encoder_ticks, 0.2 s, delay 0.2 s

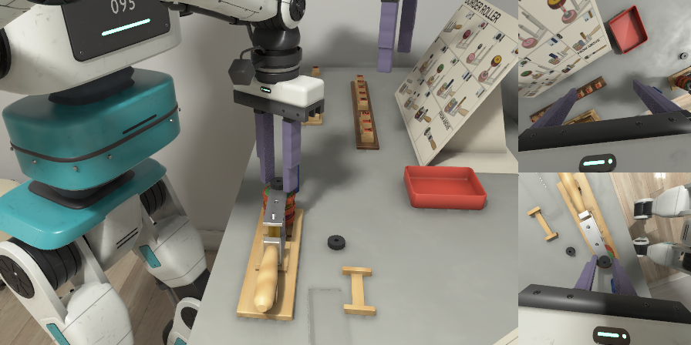R joints 113 5 -110 98 -68 70 6, 382 32 912, 0 0 -100, -98 20 0, 34. L joints 96 58 -73 92 -85 112 -144, 466 348 1031, 0 0 -100, 0 -100 0, 128. Torso joints 325. Base. Camera 665 -502 1272, -44 74 -50, 87 49 -4
3335,2104,791,3161,1273,2848,2117,34,3144,2707,1215,3096,1076,3323,406,128,325,0,0,2048

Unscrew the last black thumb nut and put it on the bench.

3399,2078,722,3161,1348,2779,2708,34,3144,2707,1215,3097,1075,3322,406,128,326,0,0,2048
